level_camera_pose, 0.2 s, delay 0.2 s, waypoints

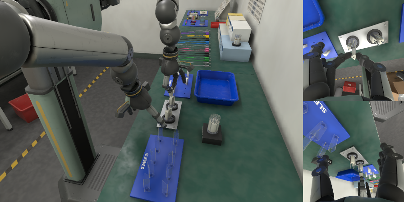R -28 464 560, 24 93 28, -75 0 66, 126, tips 0 -75 145, 23 74 147, 0 74 147, -23 74 147. L 73 445 719, 5 100 6, -57 8 -82, 7, tips 0 14 144, 23 -78 145, 0 -11 146, -23 -82 144. Base. Camera 568, -2 58 81, 100 3 0
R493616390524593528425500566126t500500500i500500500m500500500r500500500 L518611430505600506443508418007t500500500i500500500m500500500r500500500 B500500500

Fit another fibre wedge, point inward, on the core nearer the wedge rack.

R493616390524593527426500567126 L519613430503600504443505418000t500495498m500507497
